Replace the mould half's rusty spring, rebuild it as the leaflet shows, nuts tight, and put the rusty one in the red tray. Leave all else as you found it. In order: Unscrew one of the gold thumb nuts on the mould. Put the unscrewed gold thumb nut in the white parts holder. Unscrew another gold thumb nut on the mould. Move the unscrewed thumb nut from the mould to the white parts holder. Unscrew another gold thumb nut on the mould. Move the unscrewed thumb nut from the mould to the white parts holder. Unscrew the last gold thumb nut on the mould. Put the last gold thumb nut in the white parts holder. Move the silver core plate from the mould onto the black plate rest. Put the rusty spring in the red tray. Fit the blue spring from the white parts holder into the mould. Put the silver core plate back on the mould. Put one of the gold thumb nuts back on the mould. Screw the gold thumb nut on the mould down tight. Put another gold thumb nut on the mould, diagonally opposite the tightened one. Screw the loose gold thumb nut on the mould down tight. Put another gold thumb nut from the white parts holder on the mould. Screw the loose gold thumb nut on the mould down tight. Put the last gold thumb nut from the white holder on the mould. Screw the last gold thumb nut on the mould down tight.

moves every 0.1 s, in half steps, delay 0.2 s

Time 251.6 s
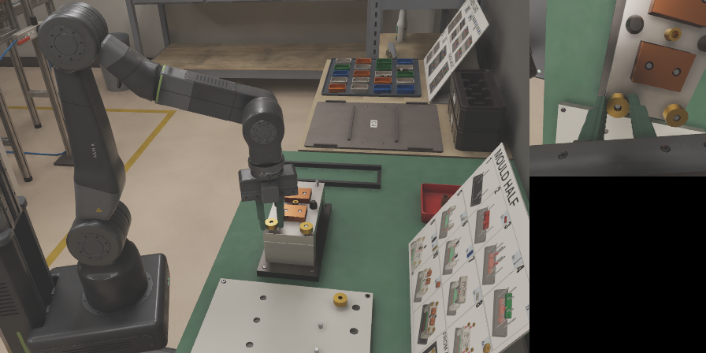C532 R492669467500600500600500500025e411568481

R497500500500618500500
R497500500502618499500
R497500500502618499500
R497500500501618502500
R497500500501618502500
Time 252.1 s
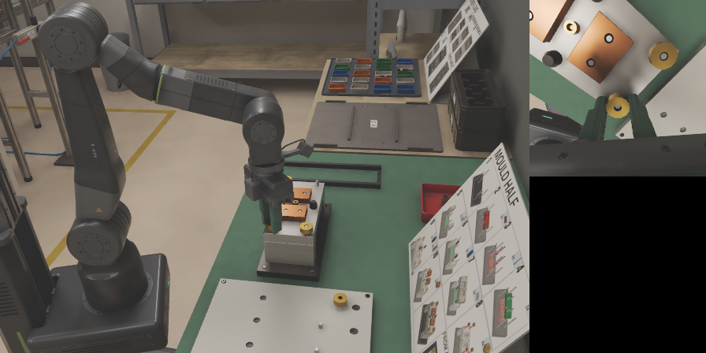C532 R492669467501600500534500406025e411568481

R497500500500618500500
R497500500500618500500
R497500500503618500500
R498500501503618500500
R498500501500618500500
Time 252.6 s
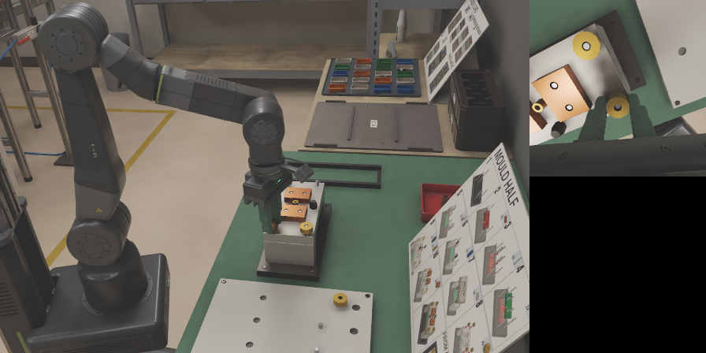C532 R492669467500600500430500428025e411568481

R498500501500618500500
R498500501500618500500
R498500501500618500500
R498500501502618499500
R498500501502618499500
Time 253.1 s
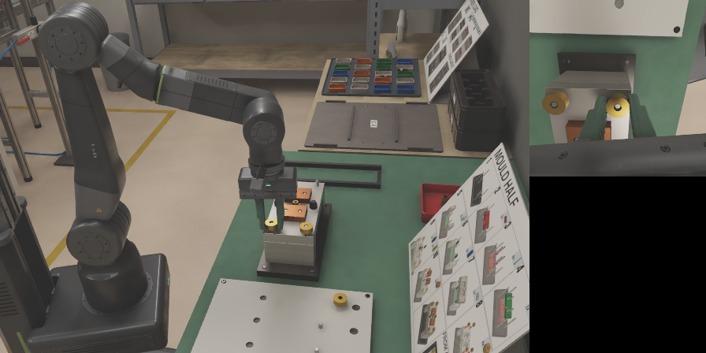C532 R492669467500600500405500531025e411568481

R498500501500618500500
R498500501500610500510
R498500501500568500509
hold
hold
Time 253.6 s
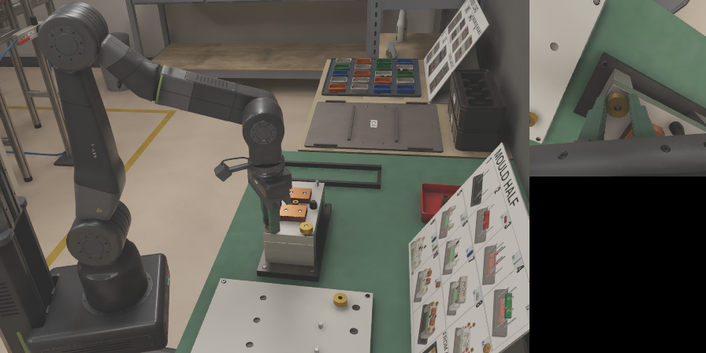C532 R492669467500600500468500595025e411568481

R500500500500500500500
hold
hold
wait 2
R498498501500450500500
R498498501500402500500
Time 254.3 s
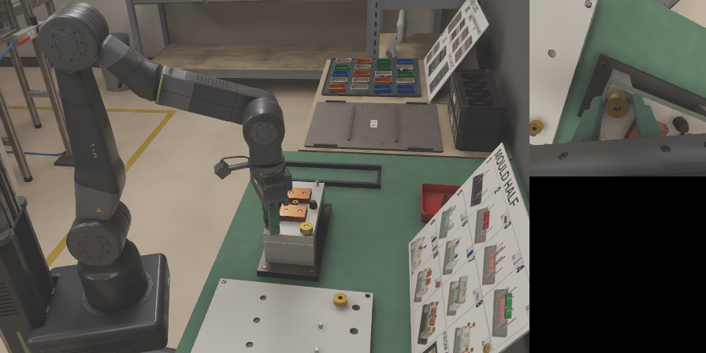C532 R492669467500600500472500596034e411568481

R500500500500384500500
R499500498500382500500
R499500498500382500500
R498498501500382500500
R498498501500382500500
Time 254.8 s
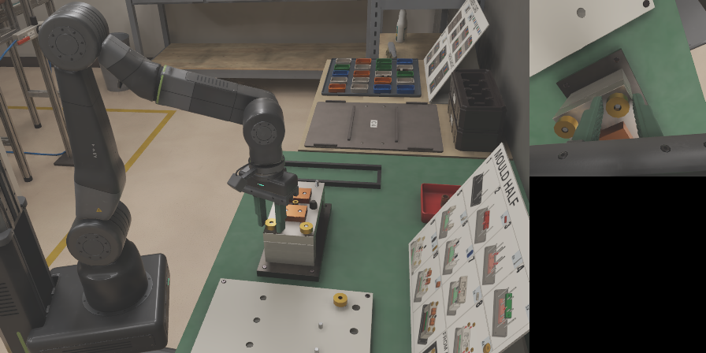C532 R492669467500600500407500536034e411568481

R500500500500382500500
R500500500500384500500
R498500501500384500500
R498498501500382500500
R500498500500382500500
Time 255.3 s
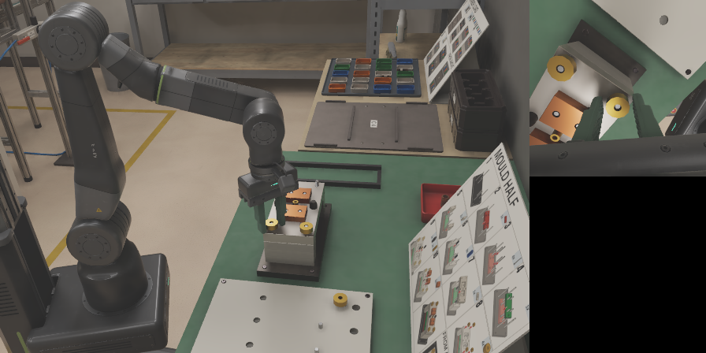C532 R492669467500600500419500441034e411568481

R499500498500382500500
R497500500499382498500
R498500501499382498500
R500500500500382500500
R500500500500382500500
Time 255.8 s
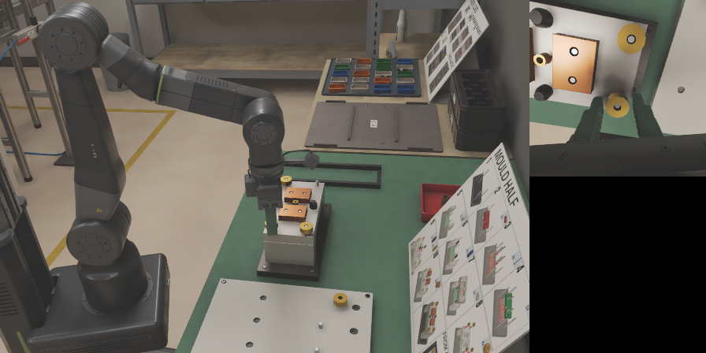C532 R492669467500600500528500404034e411568481

R500498500500382500500
R498498501499382498500
R498500501499382498500
R497500500499382498500
R499500498498382501500
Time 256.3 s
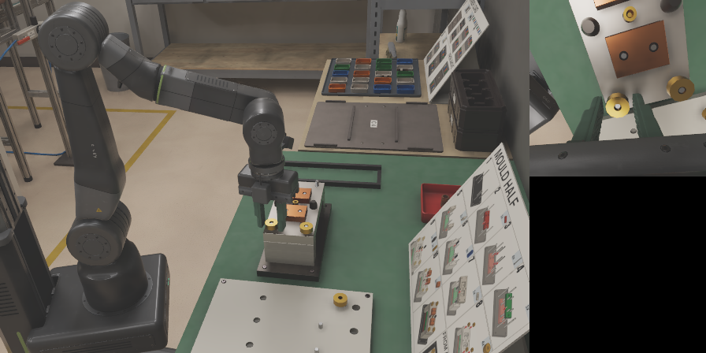C532 R492669467500600500596500472034e411568481

R500498500498384501500
R500500500500392500466
R498500501502432499500
R498500501500476500500
R500498500500496500500
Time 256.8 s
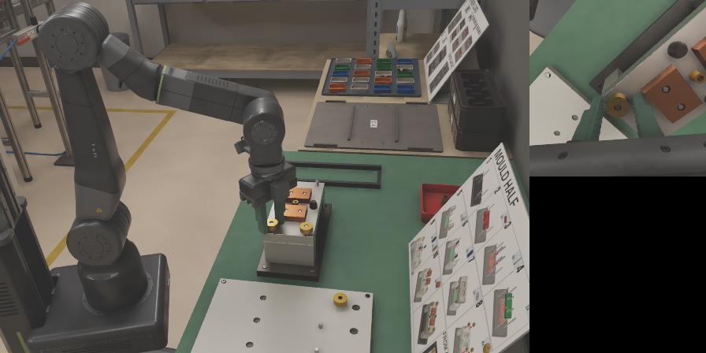C532 R492669467500600500569500572034e411568481

hold
hold
hold
hold
hold
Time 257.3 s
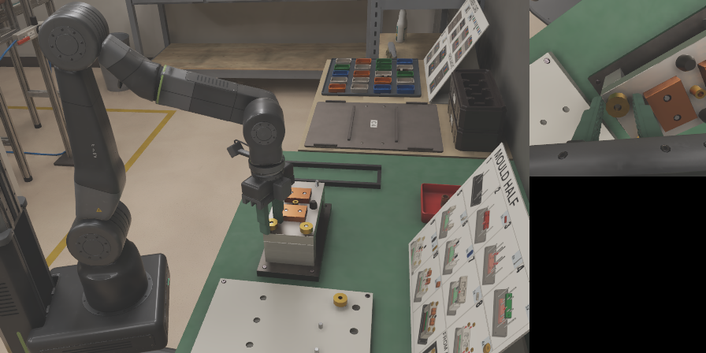C532 R492669467500600500561500579030e411568481

hold
R498500501500508500500
R498500501500550500500
R498500501500594500500
R498500501500614500500
R498500501500616500500
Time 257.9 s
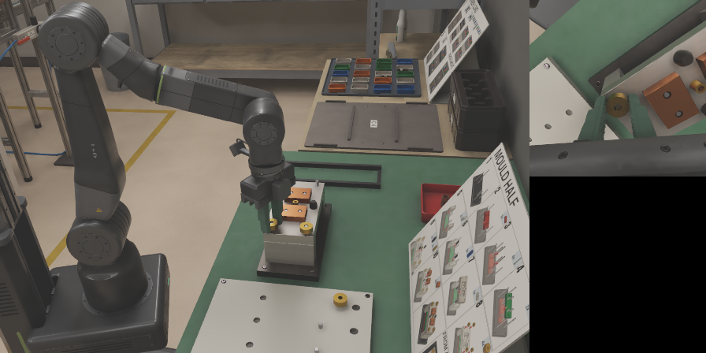C532 R492669467500600500579500561025e411568481

R498500501500616500500
R498500501500618500500
R498500501500618500500
R498500501500618500500
R498500501500618500500
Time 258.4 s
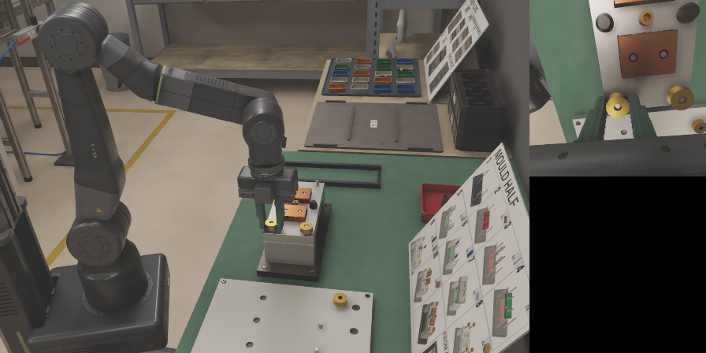C532 R492669467500600500594500467025e411568481

R498500501500618500500
R498500501502618499500
R498500501502618499500
R498500501501618502500
R498500501501618502500
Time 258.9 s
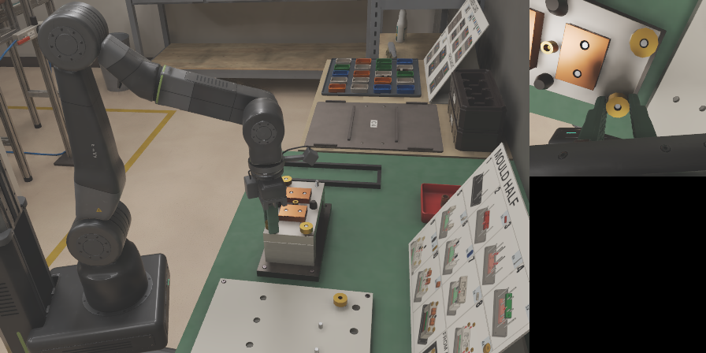C532 R492669467500600500501500400025e411568481

R498500501502618499500
R498500501502618499500
R498500501502618499500
R498500501502618499500
R498500501502618499500
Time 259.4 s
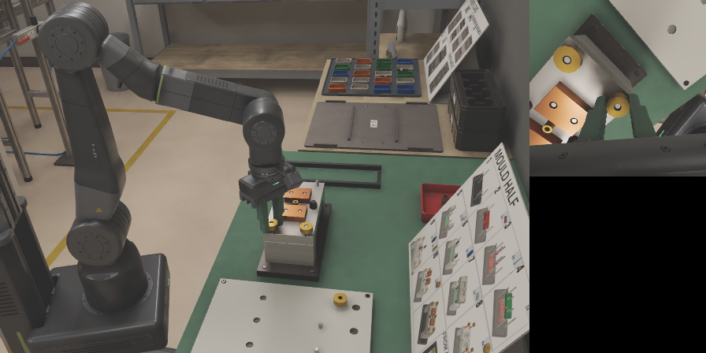C532 R492669467500600500411500455025e411568481

R498500501502618499500
R498500501502618499500
R498500501500618500500
R498500501500618500500
R498500501500610500510
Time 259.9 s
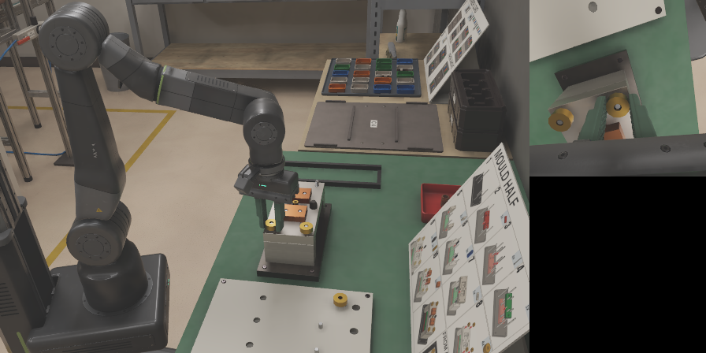C532 R492669467500600500414500551025e411568481

R498500501500568500508
R498500501500524500500
hold
hold
hold
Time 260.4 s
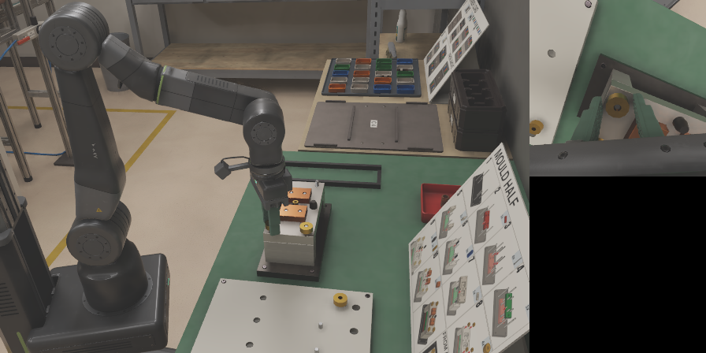C532 R492670467500600500472500596035e411568481

hold
hold
R499498498500450500500
R499498498500402500500
R500500500500384500500
R498500501500382500500
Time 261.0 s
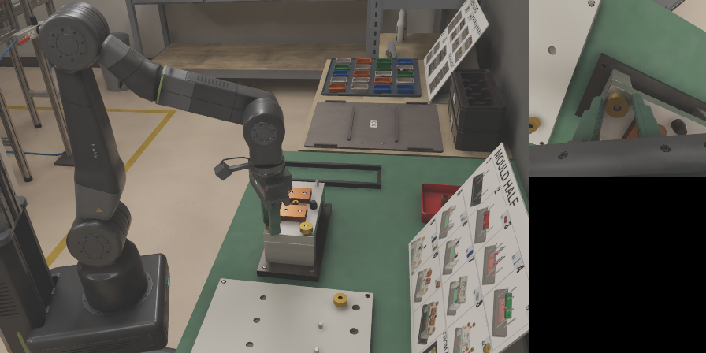C532 R492669467500600500449500586033e411568481

R498500501500382500500
R500498500500382500500
R500500500500382500500
R497500500500382500500
R497500500500382500500
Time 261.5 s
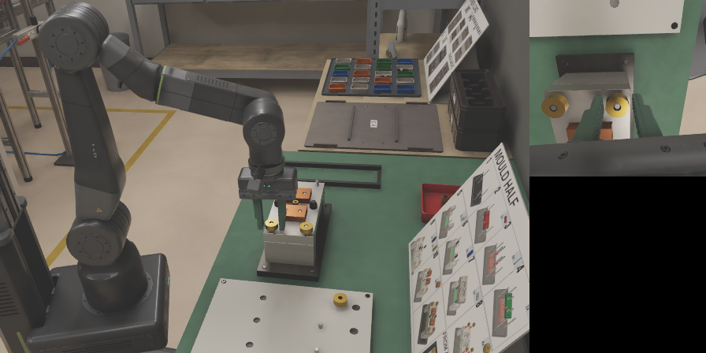C532 R492669467500600500400500503033e411568481

R500498500500382500500
R500498500500384500500
R498500501500384500500
R498500501500382500500
R500500500500382500500
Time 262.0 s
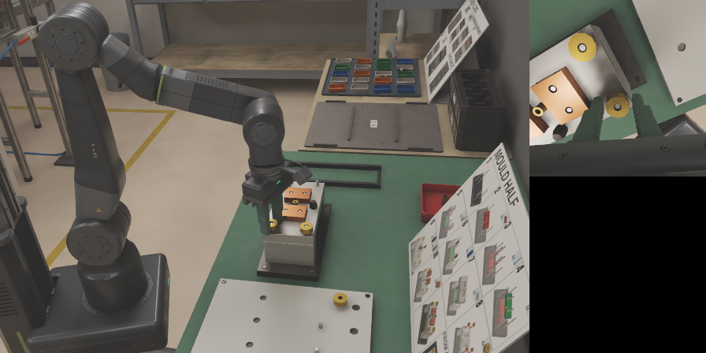C532 R492669467500600500453500412033e411568481

R500500500500382500500
R500500500500382500500
R497498500499382498500
R497498500499382498500
R498498501500382500500
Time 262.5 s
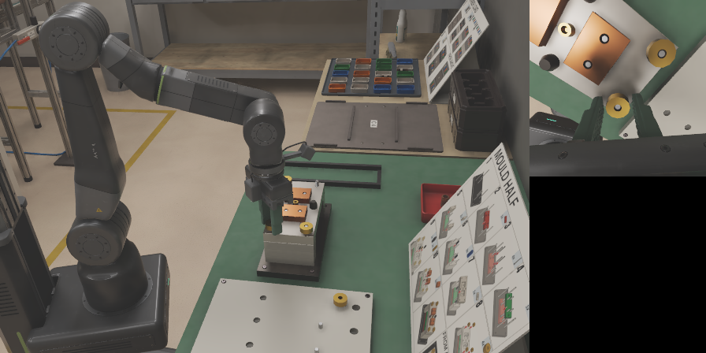C532 R492670467500600500558500419033e411568481

R500500500500382500500
R500500500500382500500
R500500500499382498500
R500500500499382498500
R497498500500392500466
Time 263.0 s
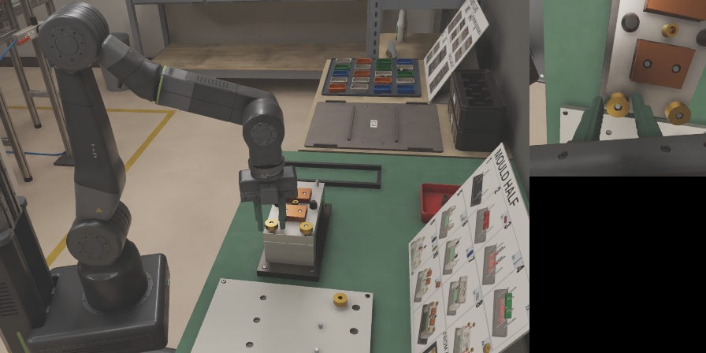C532 R492670467500600500599500516033e411568481

R498498501500432500500
hold
R498500501500496500500
hold
hold
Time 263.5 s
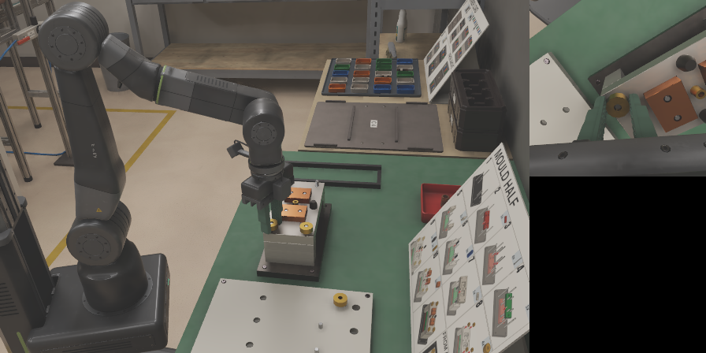C532 R492669467500600500561500579026e411568481

R500500500500508500500
R500500500500550500500
R500500500500594500500
R498500501500614500500
R497500500500618500500
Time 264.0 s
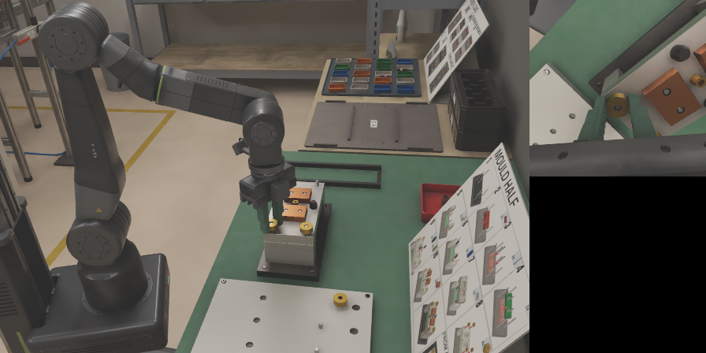C532 R492669467500600500585500552026e411568481

R497500500500618500500
R497500500500618500500
R497500500500618500500
R497500500500618500500
R497500500502618499500
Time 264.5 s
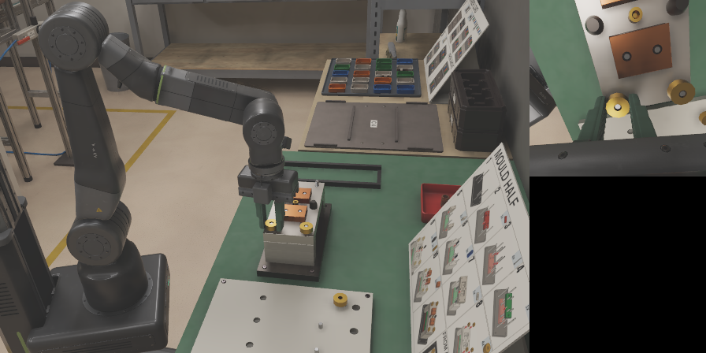C532 R492670467500600500590500456026e411568481

R497500500502618499500
R497500500500618500500
R497500500501618502500
R498500501501618502500
R498500501501618502500
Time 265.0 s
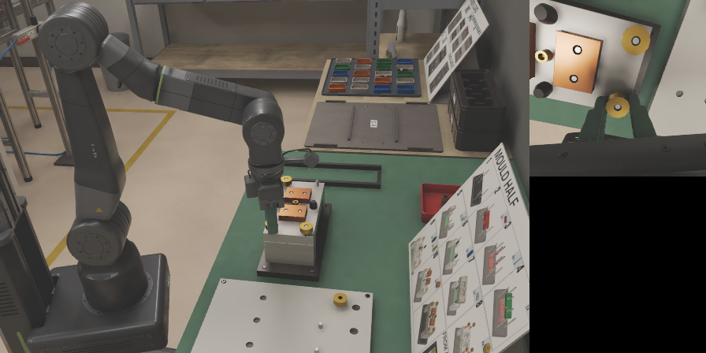C532 R492670467500600500490500401026e411568481

R498500501502618499500
R498500501502618499500
R498500501502618499500
R498500501502618499500
R498500501502618499500
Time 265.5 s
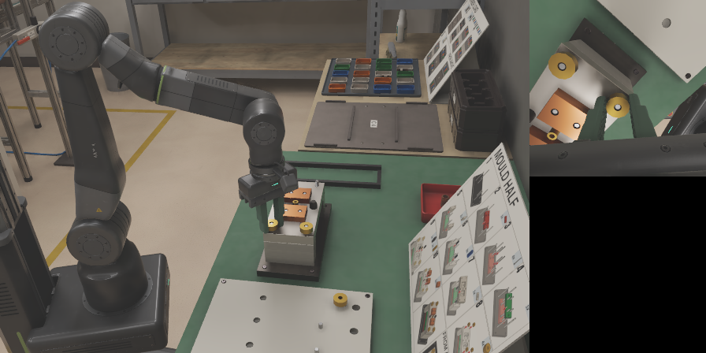C532 R492670467500600499406500465026e411568481

R498500501502618499500
R498500501502618499500
R498500501502618499500
R498500501502618499500
R498500501500608500510
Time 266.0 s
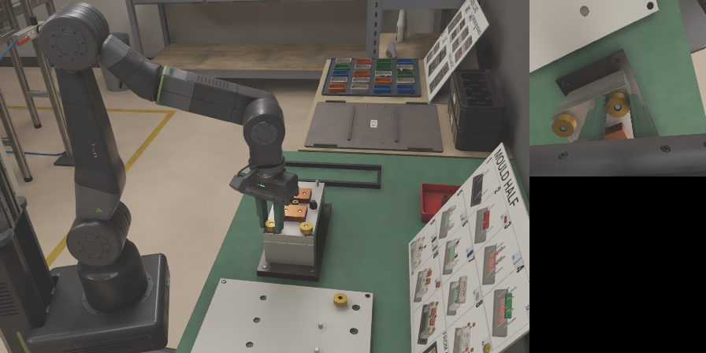C532 R492670467500600500420500560026e411568481

R498500501500568500508
hold
hold
hold
hold
